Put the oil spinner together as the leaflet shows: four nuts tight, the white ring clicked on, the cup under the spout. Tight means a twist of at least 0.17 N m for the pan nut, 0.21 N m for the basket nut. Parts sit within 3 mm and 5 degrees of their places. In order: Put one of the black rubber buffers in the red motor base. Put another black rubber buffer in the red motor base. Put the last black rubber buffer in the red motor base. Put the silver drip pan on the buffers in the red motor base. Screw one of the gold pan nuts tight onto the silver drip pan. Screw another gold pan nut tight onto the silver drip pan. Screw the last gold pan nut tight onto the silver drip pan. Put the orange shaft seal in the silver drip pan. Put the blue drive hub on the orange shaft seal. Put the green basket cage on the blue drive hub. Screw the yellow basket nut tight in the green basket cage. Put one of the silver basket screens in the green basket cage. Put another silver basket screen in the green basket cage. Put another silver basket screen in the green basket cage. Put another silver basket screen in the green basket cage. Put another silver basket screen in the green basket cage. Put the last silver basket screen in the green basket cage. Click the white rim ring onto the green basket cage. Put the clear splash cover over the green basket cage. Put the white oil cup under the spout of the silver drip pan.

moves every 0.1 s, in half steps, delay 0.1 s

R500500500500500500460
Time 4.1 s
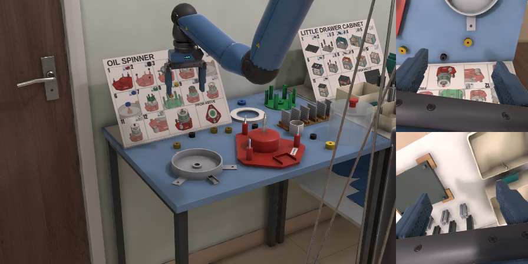C524 R698636690500600500404500472094e678588614 L489635624500600500404500472094e539595564

R496498491500500500460
R491496475500498500460
R482498451500496500460
R473500428500494500460
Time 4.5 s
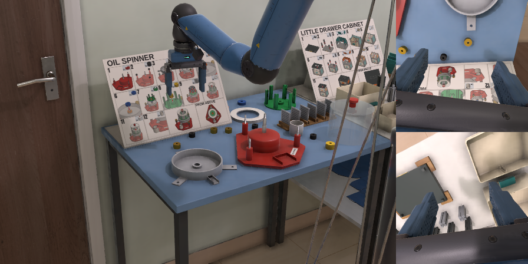C524 R697635687500600500404500471069e678590611 L489635624500600500404500472094e539595564

R473504428500494500473
R481508445
R490506469
hold
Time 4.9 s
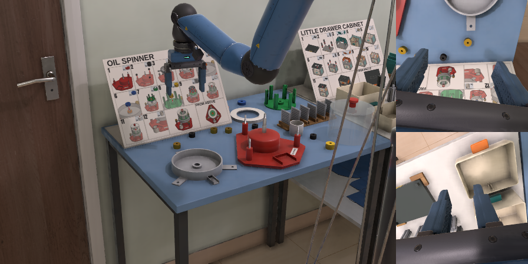C524 R692636673500600501405500468035e674597598 L489635623500600500404500472094e539595564

hold
R500502502
hold
R500498498500498500500 B502500504
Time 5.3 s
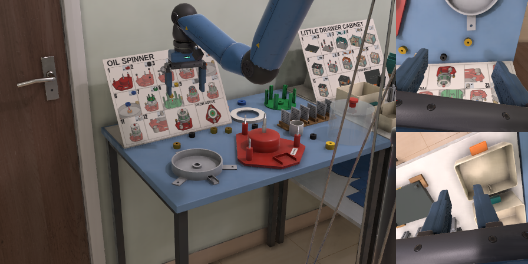C524 R692637673500600500405500468035e673597597 L489635624500600500404500472094e539595564

B506501513
B512503526
B518505538
B523507549
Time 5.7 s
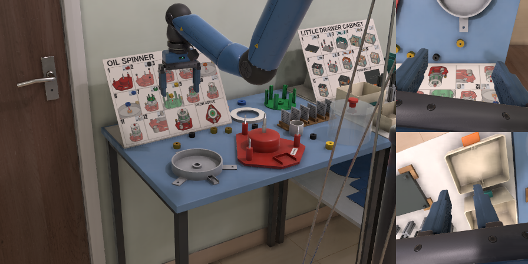C524 R683636679500600500408500462035e669597602 L483635619500600500406500467094e536595563

B527508558
L496502501 B530509566
B531509570
B532509571
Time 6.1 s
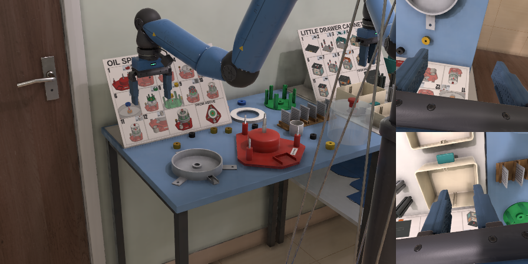C524 R646637699500600500416500446035e650597619 L461635603500600500413500450094e526595558

B532509571
B530509568
R500500500 B528509562
B525507555
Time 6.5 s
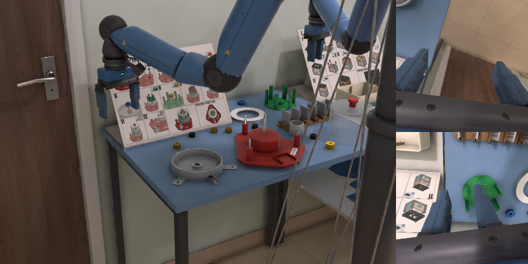C524 R602637713500600500429500429035e622597635 L442635580500600500426500433094e514595549

B520505545
B514504533
B509503520
hold
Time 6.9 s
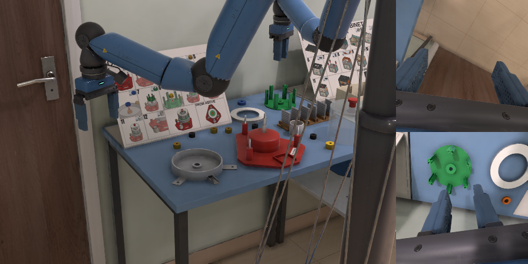C524 R575637716501600500439500421035e602597643 L432636565500600500435500424094e507595542

hold
hold
hold
hold
